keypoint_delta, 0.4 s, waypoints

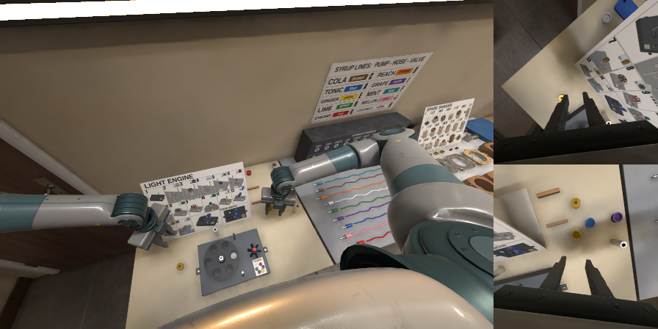R 123 712 318, 0 100 -1, 99 0 -12, 48. L -301 661 189, 0 100 0, 24 0 97, 35. Base. Camera 809, 0 76 65, 100 0 0

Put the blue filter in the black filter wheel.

R544539599505499518494500481 L500500500 B500500500
